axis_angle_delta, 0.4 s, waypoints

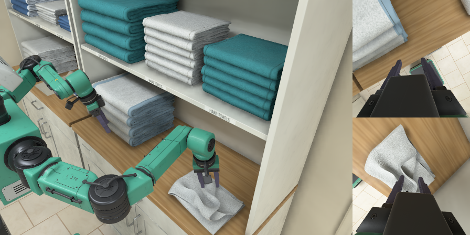R 513 -464 96, 27 0 -96, 64 -75 17, 39. L 402 2 161, 30 -11 -95, -42 -91 -2, 54. Camera -37 -865 810, 58 60 -55, 72 -69 0

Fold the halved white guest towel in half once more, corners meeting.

right position: 0.1 2.2 -0.9; rotation: -0.23 0.17 0.96 20.9; gripper: 3.6
left position: 0.0 0.0 0.0; rotation: -0.98 -0.21 -0.04 0.1
